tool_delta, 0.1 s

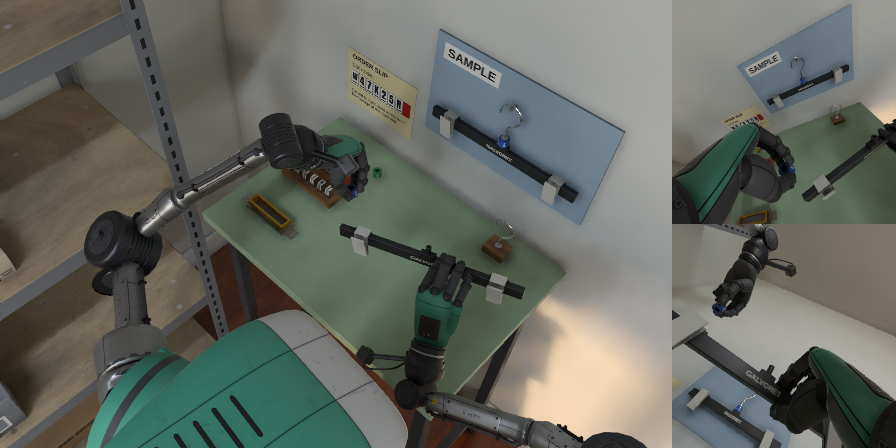R 188 941 640, 41 -4 91, -13 -99 2, 18, tips 14 21 124, 20 54 126, 4 54 126, -13 54 122, -28 51 109. L 31 864 745, 20 98 -6, -56 6 -83, 11, tips 16 -32 124, 24 -55 125, 6 -59 125, -10 -43 56, -22 -42 51. Base. Camera 1144, 0 79 61, 100 0 0

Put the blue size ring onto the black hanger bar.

R500500500500500500485t502530491i499483493m500494497r501496498l500500500 L559500512500504505489t498488496i499502499m500510495r500500500l501500501 B500500500
